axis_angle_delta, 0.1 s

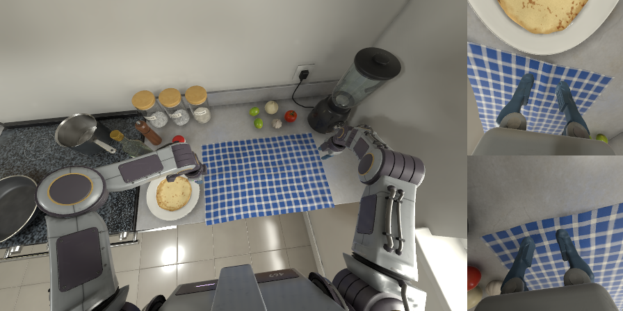R 444 -465 968, 1 0 -100, -100 0 -1, 32. L 389 118 1016, 0 -1 -100, 100 -1 0, 33. Base. Head -7 69. Camera 216 -7 1655, 36 -4 -93, -12 -99 0

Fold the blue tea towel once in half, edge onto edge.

right position: -3.6 -0.2 2.9; rotation: 0.17 0.97 -0.18 0.5
left position: 0.0 0.0 0.0
base: 0.0 0.0 0.0
